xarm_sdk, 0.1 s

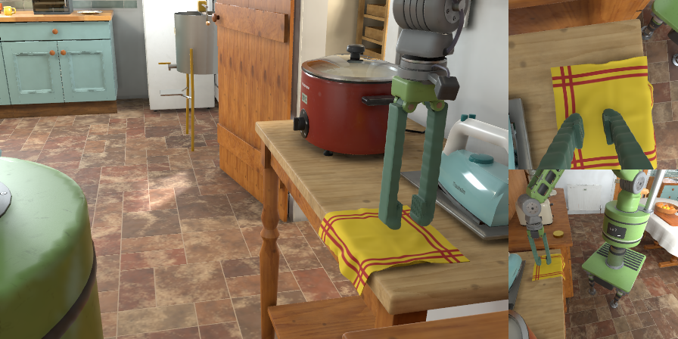R 687 -226 922, 1 -1 -100, -72 70 -1, 29. Camera -81 -431 1287, 78 50 -36, 54 -84 1
arm.set_servo_cartesian([686.6, -226.4, 921.7, -179.4, 0.2, -134.2])
arm.set_gripper_position(177)

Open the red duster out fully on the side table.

arm.set_servo_cartesian([667.8, -208.5, 917.1, -179.7, 0.0, -134.2])
arm.set_gripper_position(337)
